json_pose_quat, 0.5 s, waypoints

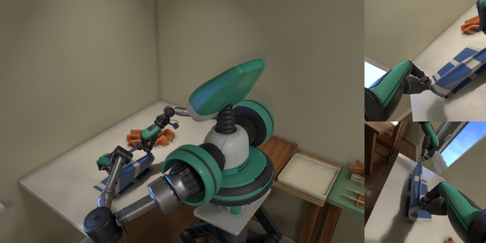R 499 -77 127, 5 15 -99, 34 93 16, 0, tips 14 42 125, 25 52 126, 5 47 126, -10 43 56, -22 42 51. L 496 167 153, 17 -2 -98, -98 13 -17, 0, tips 15 -39 126, 24 -50 126, 8 -49 127, -10 -43 56, -22 -42 51. Base. Camera -424 848 1072, 52 -68 -51, -79 -61 0
{"right": {"position": [0.499, -0.077, 0.127], "rotation": [0.013, 0.173, 0.982, 0.078], "gripper": 0.000, "thumb": [0.014, 0.042, 0.125], "index": [0.025, 0.052, 0.126], "middle": [0.005, 0.047, 0.126], "ring": [-0.010, 0.043, 0.056], "little": [-0.022, 0.042, 0.051]}, "left": {"position": [0.496, 0.167, 0.153], "rotation": [0.057, -0.655, 0.750, -0.066], "gripper": 0.000, "thumb": [0.015, -0.039, 0.126], "index": [0.024, -0.050, 0.126], "middle": [0.008, -0.049, 0.127], "ring": [-0.010, -0.043, 0.056], "little": [-0.022, -0.042, 0.051]}, "base": [0.000, 0.000, 0.000]}

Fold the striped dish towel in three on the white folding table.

{"right": {"position": [0.491, -0.078, 0.109], "rotation": [0.015, 0.172, 0.982, 0.076], "thumb": [0.016, 0.064, 0.117], "index": [0.020, 0.039, 0.121], "middle": [0.005, 0.038, 0.121], "little": [-0.021, 0.042, 0.051]}, "left": {"position": [0.489, 0.166, 0.135], "rotation": [0.055, -0.657, 0.749, -0.065], "thumb": [0.017, -0.064, 0.117], "index": [0.022, -0.041, 0.122], "middle": [0.006, -0.039, 0.121], "ring": [-0.010, -0.044, 0.055], "little": [-0.021, -0.041, 0.051]}}
